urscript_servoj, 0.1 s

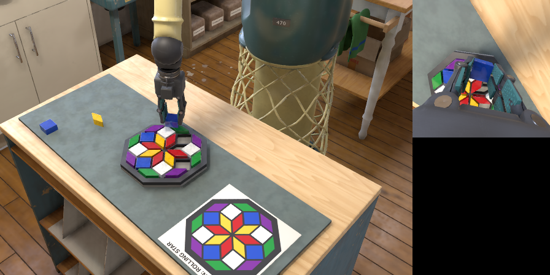R joints 145 6 2 122 -15 -25 2, 622 -235 91, -1 0 -100, -17 99 0, 40. Torso joints 656. Base. Camera 1649 229 987, -71 -25 -66, -32 95 -1
servoj([2.5308, 0.1026, 0.0376, 2.1206, -0.2538, -0.4294, 0.0337])
rq_move(163)
set_torso([0.656])
set_base([0.000, 0.000, 0.0000])

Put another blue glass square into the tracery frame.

servoj([2.4981, 0.0835, 0.1041, 2.0624, -0.2875, -0.4656, 0.0089])
rq_move(177)
set_torso([0.654])
set_base([0.000, 0.000, 0.0002])
